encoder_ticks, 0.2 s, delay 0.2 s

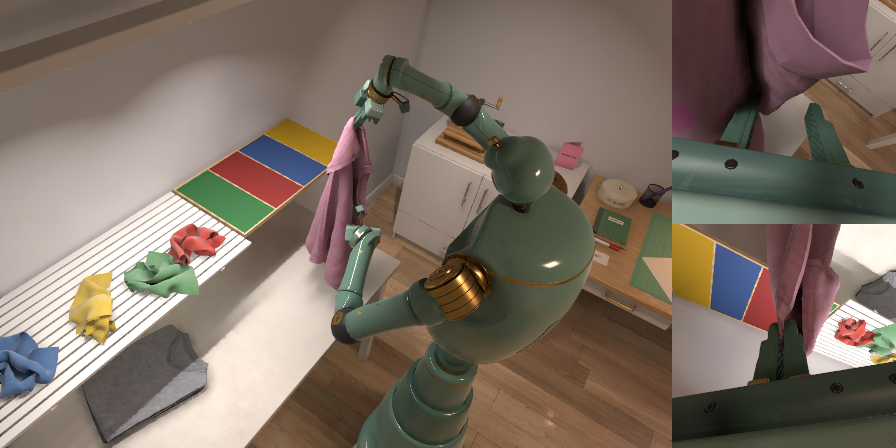R joints 109 9 -69 69 125 -129 -121, 533 -33 1545, 41 8 -91, -66 71 -24, 3. L joints 37 23 -63 103 45 -53 29, 462 -43 1158, 50 -65 -57, -79 -61 1, 45. Torso joints 602. Base. Camera -148 933 2302, 42 -57 -70, -75 -65 8
3287,2155,1264,2833,3474,585,670,3,2471,2313,1334,3216,2556,1450,2382,45,602,0,0,2048

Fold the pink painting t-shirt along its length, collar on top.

3287,2155,1265,2833,3475,585,670,4,2475,2289,1328,3176,2548,1470,2367,45,602,0,0,2048
